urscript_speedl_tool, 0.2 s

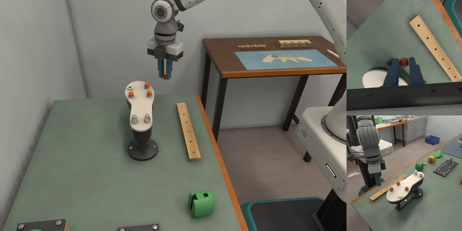R -18 453 819, 0 100 1, 89 1 -46, 17. Camera 1404, 1 61 79, 100 -2 0

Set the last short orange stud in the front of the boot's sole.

speedl(in_tool([-0.128, -0.147, -0.094, 0.01, -0.01, -2.12]), a=5)
rq_move(255)
